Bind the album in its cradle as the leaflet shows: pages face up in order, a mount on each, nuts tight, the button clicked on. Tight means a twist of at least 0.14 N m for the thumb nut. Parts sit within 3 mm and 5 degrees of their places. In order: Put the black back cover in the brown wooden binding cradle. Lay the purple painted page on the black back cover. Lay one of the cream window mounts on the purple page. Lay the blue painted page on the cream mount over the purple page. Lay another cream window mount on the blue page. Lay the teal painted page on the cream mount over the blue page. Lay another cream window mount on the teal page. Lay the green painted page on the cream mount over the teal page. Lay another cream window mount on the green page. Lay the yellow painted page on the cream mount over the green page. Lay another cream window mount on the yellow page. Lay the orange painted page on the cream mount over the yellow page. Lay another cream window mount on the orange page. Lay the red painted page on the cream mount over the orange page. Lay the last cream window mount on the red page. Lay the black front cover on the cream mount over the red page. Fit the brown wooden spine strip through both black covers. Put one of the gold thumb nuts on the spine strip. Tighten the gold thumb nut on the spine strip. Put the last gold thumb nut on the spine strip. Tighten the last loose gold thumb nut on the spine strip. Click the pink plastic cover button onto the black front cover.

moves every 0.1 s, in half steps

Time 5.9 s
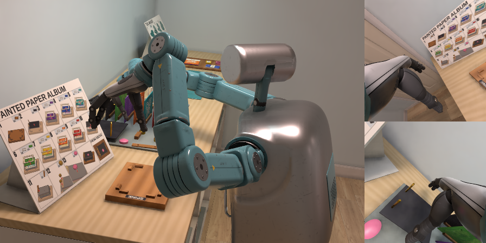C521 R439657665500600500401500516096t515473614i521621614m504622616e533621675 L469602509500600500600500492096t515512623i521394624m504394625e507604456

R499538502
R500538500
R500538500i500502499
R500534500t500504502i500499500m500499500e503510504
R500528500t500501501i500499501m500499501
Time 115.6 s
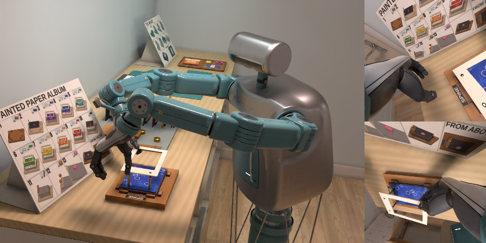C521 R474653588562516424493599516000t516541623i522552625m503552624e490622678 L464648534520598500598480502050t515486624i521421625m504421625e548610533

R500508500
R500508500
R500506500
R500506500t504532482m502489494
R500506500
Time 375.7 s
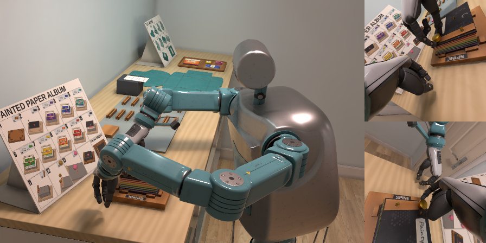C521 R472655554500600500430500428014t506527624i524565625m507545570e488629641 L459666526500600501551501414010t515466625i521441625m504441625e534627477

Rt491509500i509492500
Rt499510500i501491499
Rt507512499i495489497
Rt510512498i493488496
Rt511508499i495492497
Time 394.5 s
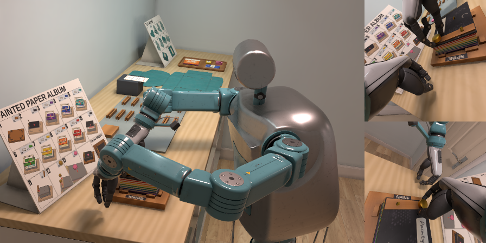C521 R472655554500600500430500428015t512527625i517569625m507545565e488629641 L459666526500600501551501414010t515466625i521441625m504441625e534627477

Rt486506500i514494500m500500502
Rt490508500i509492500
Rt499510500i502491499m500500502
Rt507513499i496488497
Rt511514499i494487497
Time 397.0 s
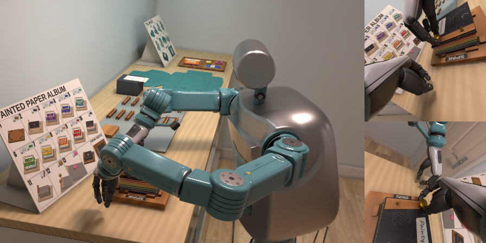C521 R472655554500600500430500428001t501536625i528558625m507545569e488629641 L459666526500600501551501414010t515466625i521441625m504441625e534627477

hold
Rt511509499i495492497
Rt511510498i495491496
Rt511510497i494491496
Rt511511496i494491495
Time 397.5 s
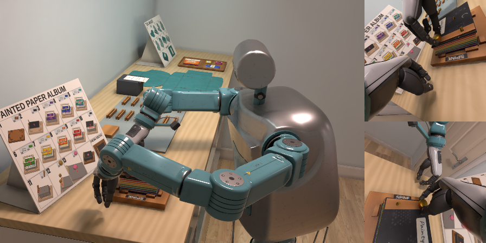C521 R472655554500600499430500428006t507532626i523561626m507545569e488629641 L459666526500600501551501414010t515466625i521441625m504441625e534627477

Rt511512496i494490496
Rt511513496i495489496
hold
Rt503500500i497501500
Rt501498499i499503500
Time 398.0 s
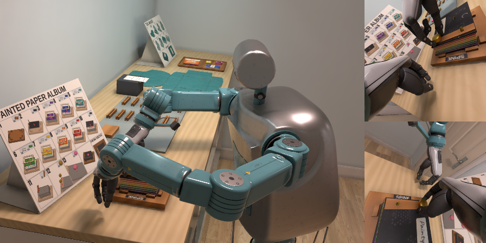C521 R472655554500600500430500428011t514529626i515565626m507545569e488629641 L459666526500600501551501414010t515466625i521441625m504441625e534627477

Rt500496499i499505500
Rt498497499i502503499
Rt492500500i507501500
Rt487504500i512497500
Rt486507500i513493500
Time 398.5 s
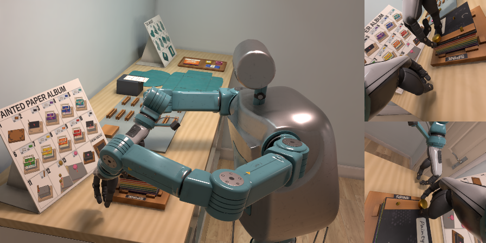C521 R472655554500600500430500428013t504528625i524567626m507545569e488629641 L459666526500600501551501414010t515466625i521441625m504441625e534627477

Rt492508500i508492500
Rt501510500i501491499
Rt509513499i495488497
Rt511514498i494487496
Rt512509499i495491497
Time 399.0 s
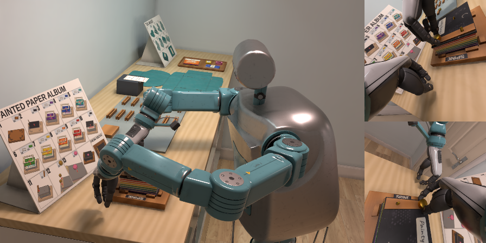C521 R472655554500600500430500428000t501536625i528559625m507545569e488629641 L459666526500600501551501414010t515466625i521441625m504441625e534627477

Ri495491497
Rt512508499i494491497
Rt512509498i494491496
Rt512510497i494491496
Rt512511497i494490496
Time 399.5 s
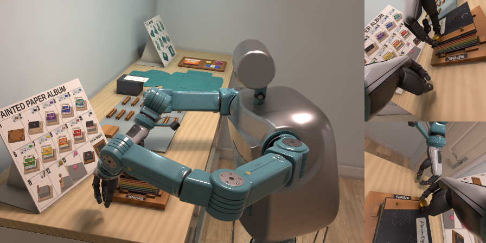C521 R472655554500600499430500428006t507532625i522562626m507545569e488629641 L459666526500600501551501414010t515466625i521441625m504441625e534627477

Rt512512496i495489496
R500500500t511513496i496488496
Ri498488496
Rt503499500i498502500
Rt501496500i499505500
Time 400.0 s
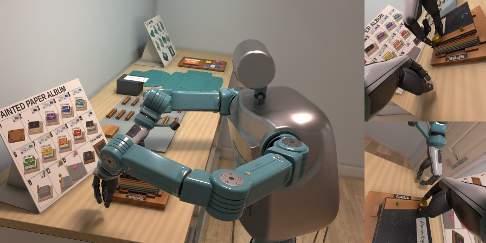C521 R472655554500600500430500428011t514529625i515565626m507545569e488629641 L459666526500600501551501414010t515466625i521441625m504441625e534627477

Ri501505500
Rt495498500i505502500
Rt489502500i510498500
Rt486506500i513494500
Rt489508499i511492499
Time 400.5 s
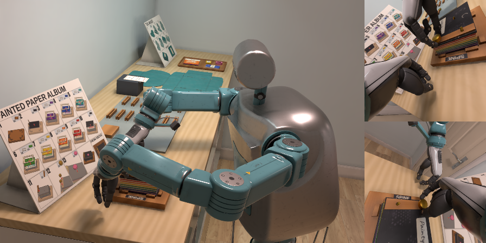C521 R472655554500600500430500428013t504528626i525566626m507545569e488629641 L459666526500600501551501414010t515466625i521441625m504441625e534627477

Rt497509499i504492499
Rt506512499i497489498
Rt510513499i493487497
Rt512509500i494491498
Ri495491497
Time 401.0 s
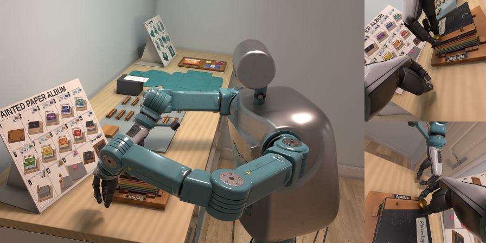C521 R472655554500600499430500428002t502535625i527559626m507545569e488629641 L459666526500600501551501414010t515466625i521441625m504441625e534627477

Rt512509499i495491497
Rt512510498i495491496
Rt512510497i494491496
Rt512511496i494490495
Rt512512496i495489496
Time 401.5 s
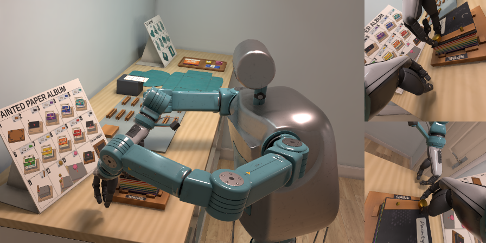C521 R472655554500600499430500428008t508531625i521563626m507545569e488629641 L459666526500600501551501414010t515466625i521441625m504441625e534627477

Ri496489496
Ri497488496
Rt504500500i497501500
Rt502497500i498504500
Rt501496499i500505500
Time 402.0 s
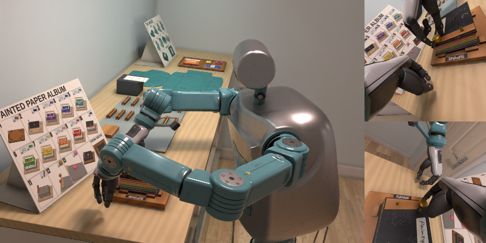C521 R472655554500600500430500428013t514528626i515567626m507545569e488629641 L459666526500600501551501414010t515466625i521441625m504441625e534627477

Rt497498499i503503499
Rt491500500i508500500
Rt487505500i513496500
Rt487507500i513493500
Rt493509499i507492499
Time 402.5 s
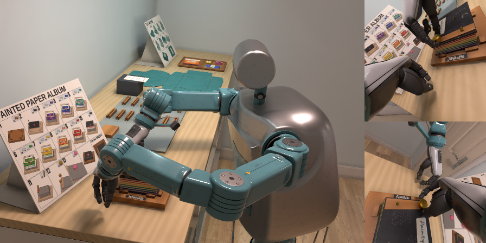C521 R472655554500600500430500428009t500531625i530564625m507545569e488629641 L459666526500600501551501414010t515466625i521441625m504441625e534627477

Rt502511499i499490498
Rt509513499i494487497
Rt511513499i493488497
Rt512508500i495491498
Rt512508499i495492497
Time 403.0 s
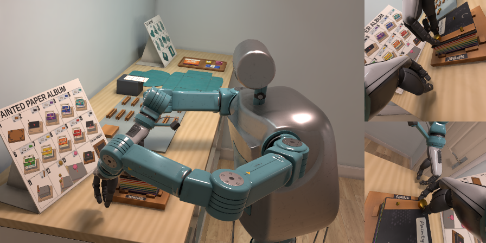C521 R472655554500600499430500428003t502535625i527560626m507545569e488629641 L459666526500600501551501414010t515466625i521441625m504441625e534627477

Rt512509498i495491496
Rt512510497i494491496
Rt512511497i494490496
Rt512511496i494490496
Rt512513496i495489496
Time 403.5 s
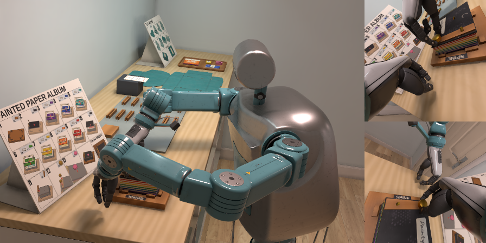C521 R472655554500600499430500428008t509531625i520563626m507545569e488629641 L459666526500600501551501414010t515466625i521441625m504441625e534627477

Ri496488496
Rt509515496i498488496
Rt503499500i498503500
Rt502496500i500505500
Rt499496500i502504500
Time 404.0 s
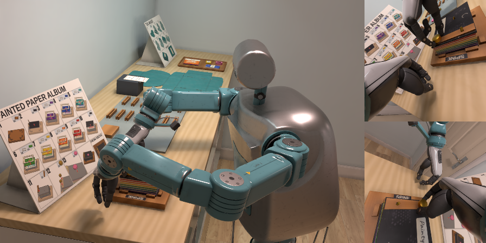C521 R472655554500600500430500428014t515528625i515567626m507545569e488629641 L459666526500600501551501414010t515466625i521441625m504441625e534627477

Rt493499500i506502500
Rt487503500i511497500
Rt485507499i513494500
Rt491508499i510492500
Rt499510499i502491499
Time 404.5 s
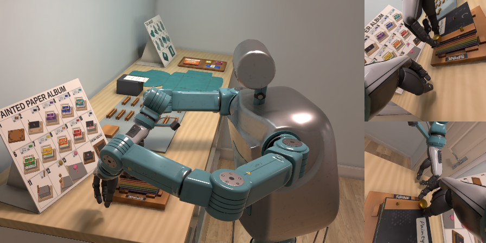C521 R472655554500600500430500428006t499533625i530562626m507545569e488629641 L459666526500600501551501414010t515466625i521441625m504441625e534627477

Rt507512499i496489497
Rt510513499i493487496
Rt512509500i495491497
Ri495491497
Rt512509499i495491497
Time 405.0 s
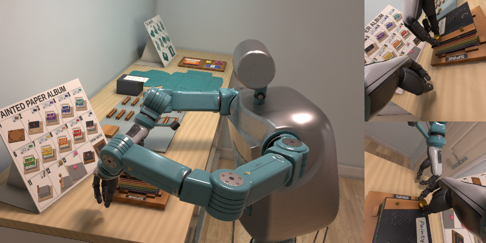C521 R472655554500600499430500428003t503534626i527560626m507545569e488629641 L459666526500600501551501414010t515466625i521441625m504441625e534627477

Rt512509497i494491496
Rt512510497i494491496
Rt512511496i494490495
Rt512512496i495489496
Rt511513496i495489496
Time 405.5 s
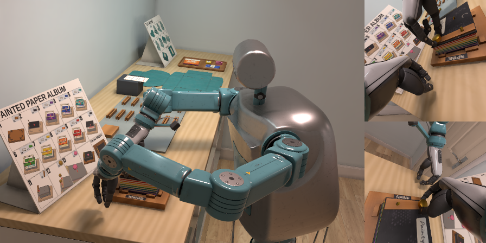C521 R472655554500600500430500428009t510531625i519564625m507545569e488629641 L459666526500600501551501414010t515466625i521441625m504441625e534627477

Rt510514496
Rt503500500i497501500
Rt502497500i500504500
Rt500496500i501505500
Rt496498500i504503500
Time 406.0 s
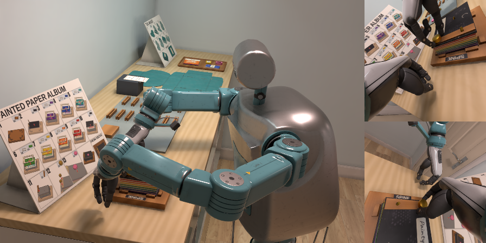C521 R472655554500600500430500428015t514527625i516568625m507545569e488629641 L459666526500600501551501414010t515466625i521441625m504441625e534627477

Rt490501499i510499500
Rt486506499i513495500
Rt487508499i512493500
Rt495509500i505492499
Rt504511500i498489498
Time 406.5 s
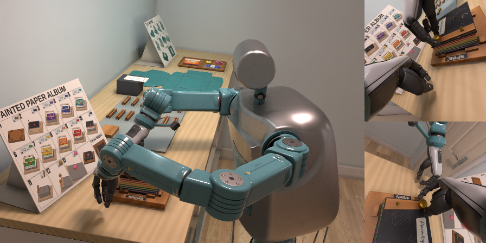C521 R472655554500600500430500428006t499533625i530562625m507545569e488629641 L459666526500600501551501414010t515466625i521441625m504441625e534627477

Rt510513499i493487497
Rt513509500
Ri495491497
Rt512508499i495491497
Rt512509498i495491496
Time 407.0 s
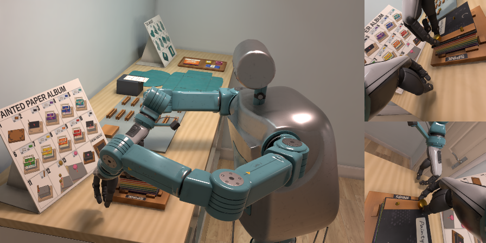C521 R472655554500600499430500428004t504534626i526560626m507545569e488629641 L459666526500600501551501414010t515466625i521441625m504441625e534627477

Rt512510497i494491496
Rt512511497i494490496
Rt512512496i494490496
Ri495489496
Rt511514496
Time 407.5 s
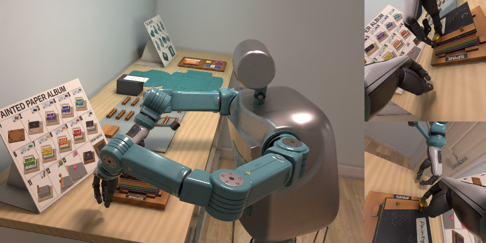C521 R472655554500600500430500428009t511530625i517564626m507545569e488629641 L459666526500600501551501414010t515466625i521441625m504441625e534627477

Rt505500500i497501500
Rt503498500i499503500
Rt501496500i499505500
Rt498497499i502503499
Rt492500499i507501499
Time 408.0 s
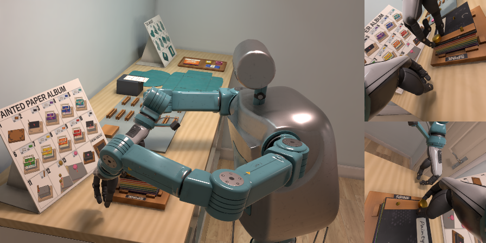C521 R472655554500600500430500428015t514527625i516568625m507545569e488629641 L459666526500600501551501414010t515466625i521441625m504441625e534627477

Rt487504500i512496500
Rt486507500i513494500
Rt491508500i508492500
Rt501510499i501491499
Rt508513499i495488498
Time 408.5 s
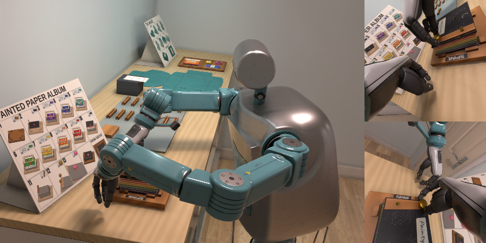C521 R472655554500600500430500428002t500535625i529559625m507545569e488629641 L459666526500600501551501414010t515466625i521441625m504441625e534627477

Rt511513499i493487497
Rt512508499i495491497
Rt512508499i495491497
Ri495492496
Rt512510498i494491496
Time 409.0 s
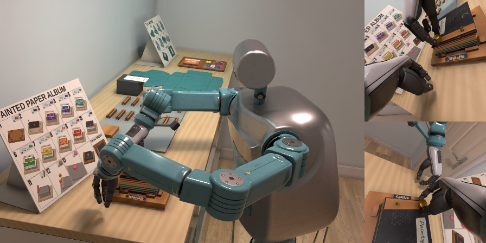C521 R472655554500600499430500428004t504534625i526560626m507545569e488629641 L459666526500600501551501414010t515466625i521441625m504441625e534627477

Rt512510497i494491496
Rt512511496i494490496
Rt512512496i495489496
Ri496488496
Rt509514496i498488496
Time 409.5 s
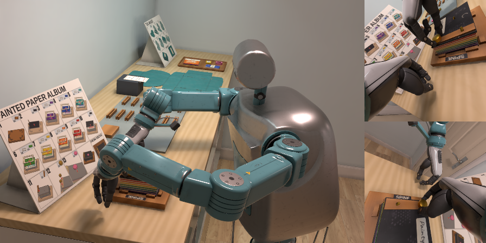C521 R472655554500600500430500428010t512530625i516564626m507545569e488629641 L459666526500600501551501414010t515466625i521441625m504441625e534627477

Rt503499500i498502500
Rt502496500i500505500
R500500500t500496500i501505500
Rt495498500i506502500
Rt489502500i511498500
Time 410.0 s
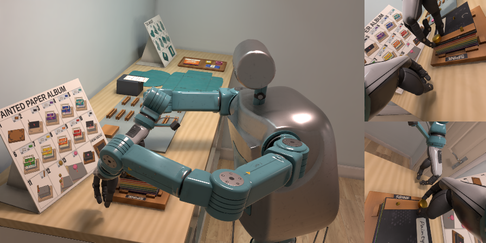C521 R472655554500600500430500428016t512526625i519569626m507545569e488629641 L459666526500600501551501414010t515466625i521441625m504441625e534627477

Rt485506500i513494500
Rt489509499i510492499
Rt496510499i503492499
Rt506512499i497489498
Rt510513499i493487497
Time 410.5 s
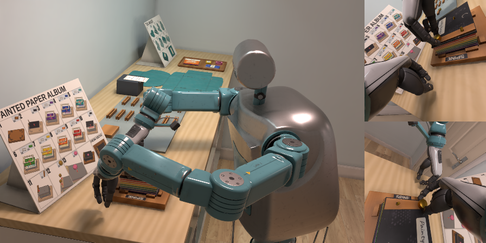C521 R472655554500600500430500428002t501535625i529559625m507545569e488629641 L459666526500600501551501414010t515466625i521441625m504441625e534627477

Rt512509500i494491498
Rt512508499i495491497
Ri495491497
Rt512510498i495491496
Rt512510497i494491496
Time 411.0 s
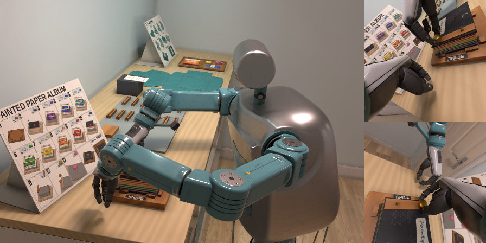C521 R472655554500600499430500428005t505533625i524561626m507545569e488629641 L459666526500600501551501414010t515466625i521441625m504441625e534627477

Rt512511496i494490495
Rt512512496i495490496
Rt511513496i496489496
Rt510514496
Rt504500500i497501500
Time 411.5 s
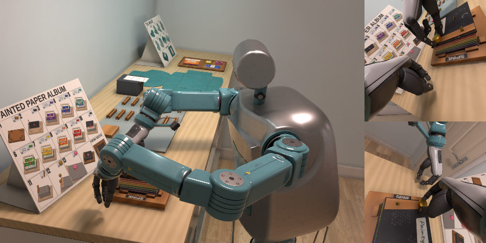C521 R472655554500600500430500428010t513530625i517564625m507545569e488629641 L459666526500600501551501414010t515466625i521441625m504441625e534627477

Rt502498500i498504500
Rt501496500i499505500
Rt497498500i503503500
Rt491500500i508500500
Rt487505500i513496500
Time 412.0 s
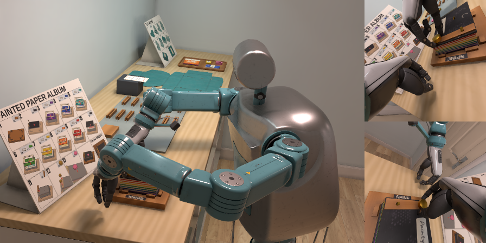C521 R472655554500600500430500428015t511527625i519568626m507545569e488629641 L459666526500600501551501414010t515466625i521441625m504441625e534627477

Rt487507499i513493499
Rt493509499i507492499
Rt502511499i499490498
Rt509513499i494488497
Rt511513499i493488497
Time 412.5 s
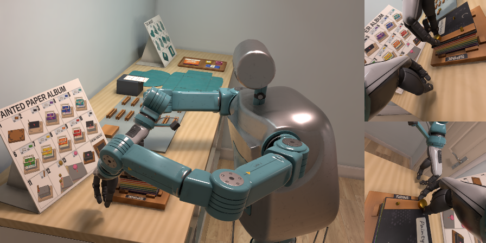C521 R472655554500600500430500428001t501536625i528559625m507545569e488629641 L459666526500600501551501414010t515466625i521441625m504441625e534627477

Rt512508500i495491498
Rt512508499i495492497
Rt512509498i495491496
Rt512510497i494491496
Rt512511497i494490496
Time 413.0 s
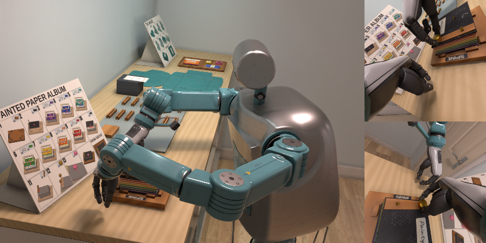C521 R472655554500600499430500428006t505533625i523561625m507545569e488629641 L459666526500600501551501414010t515466625i521441625m504441625e534627477

Rt512511496i494490496
Rt512513496i495489496
hold
Rt509515496
Rt503499500i499503500
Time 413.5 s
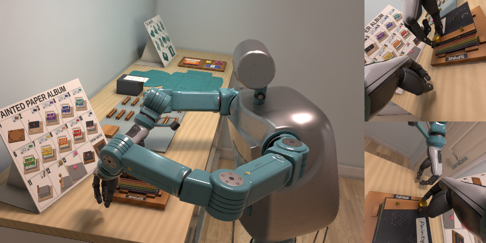C521 R472655554500600500430500428010t514530625i516564625m507545569e488629641 L459666526500600501551501414010t515466625i521441625m504441625e534627477

Rt501496499i499505500
Rt499496499i501505500
Rt494499500i506502500
Rt488503500i511498500
Rt485507500i513494500
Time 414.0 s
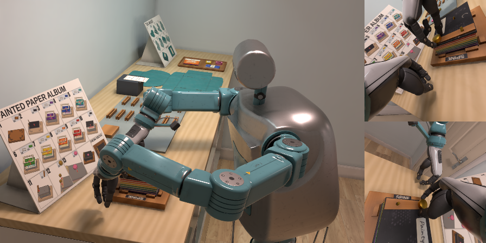C521 R472655554500600500430500428014t506528625i524567626m507545569e488629641 L459666526500600501551501414010t515466625i521441625m504441625e534627477

Rt490508500i509492500
Rt499510500i503491499
Rt507512499i496488497
Rt511514498i494487496
Rt512509499i494491497
